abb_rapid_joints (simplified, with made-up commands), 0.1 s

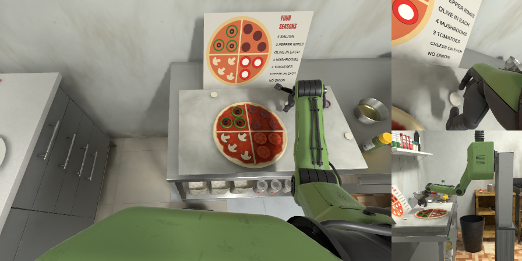R joints 24 18 76 -67 29, 606 -348 974, 0 0 -100, 86 -52 0, 25, tips 16 19 106, 16 74 108, 6 43 74, -10 40 66. Torso joints 887. Camera 114 4 1623, 47 3 -88, 7 -100 0
MoveAbsJ [23.7,18.3,76.0,-67.4,28.7], v10, fine, tool0;
g_MoveTo 25.1;
Set_thumb [16.3,18.7,106.1];
Set_index [16.3,74.5,107.7];
Set_middle [6.4,43.2,74.3];
Set_ring [-9.5,40.3,66.0];
Set_torso [887.3];

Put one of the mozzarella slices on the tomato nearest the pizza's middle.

MoveAbsJ [24.6,18.2,72.7,-64.8,28.5], v150, fine, tool0;
g_MoveTo 25.5;
Set_thumb [16.2,18.5,106.0];
Set_index [16.6,74.2,107.2];
Set_middle [6.3,43.2,74.3];
Set_ring [-9.7,40.4,66.3];
